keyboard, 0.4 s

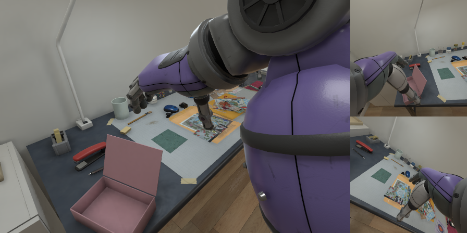R 228 202 631, 0 100 0, -71 0 71, 96, tips 15 -12 123, 21 106 124, 4 106 125, -13 107 122. L -5 148 273, 0 92 40, 87 20 -45, 96, tips 15 12 123, 21 -106 124, 4 -106 125, -13 -107 122. Camera 526, -2 51 86, 100 4 0

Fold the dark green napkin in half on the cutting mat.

L> a57 f13 w23 i10 q5 l2
